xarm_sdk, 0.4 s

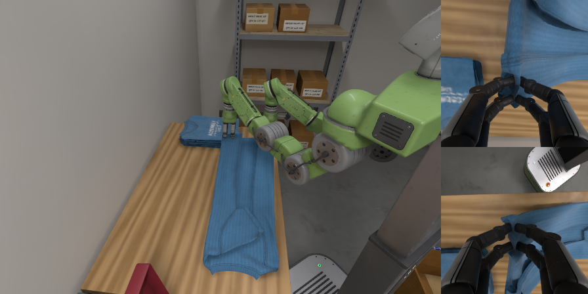R 531 45 188, 0 0 -100, -79 61 0, 0, tips 19 -9 145, 18 7 143, -18 8 144, -18 -9 144. L 645 192 188, 0 0 -100, -79 61 0, 0, tips 18 10 145, 18 -5 144, -18 -7 144, -18 8 144. Base. Camera -212 751 868, 69 -41 -59, -51 -86 0
right.set_servo_cartesian([531.1, 45.3, 188.4, 179.9, -0.1, -127.8])
right.set_gripper_position(2)
right.move_thumb(18.9, -9.5, 144.7)
right.move_index(18.4, 6.8, 143.3)
right.move_middle(-18.4, 8.2, 144.3)
right.move_ring(-18.4, -8.9, 144.3)
left.set_servo_cartesian([645.3, 192.2, 188.2, -179.9, 0.1, -127.7])
left.set_gripper_position(0)
left.move_thumb(18.3, 10.1, 144.5)
left.move_index(18.4, -5.3, 143.5)
left.move_middle(-18.4, -7.2, 144.1)
left.move_ring(-18.4, 8.2, 144.3)
base.move(0.0, 0.0, 0.0)

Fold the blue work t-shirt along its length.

right.set_servo_cartesian([528.9, 46.6, 229.7, 179.9, -0.2, -127.8])
right.set_gripper_position(0)
right.move_thumb(18.9, 11.2, 133.5)
right.move_index(18.4, -20.9, 126.1)
right.move_middle(-18.4, -21.7, 126.1)
right.move_ring(-18.4, 20.7, 126.7)
left.set_servo_cartesian([643.4, 194.2, 228.5, -180.1, 0.0, -127.7])
left.move_thumb(18.3, -10.8, 132.6)
left.move_index(18.4, 22.2, 125.8)
left.move_middle(-18.4, 22.7, 125.1)
left.move_ring(-18.4, -21.9, 125.2)
base.move(0.1, -0.1, 0.0)
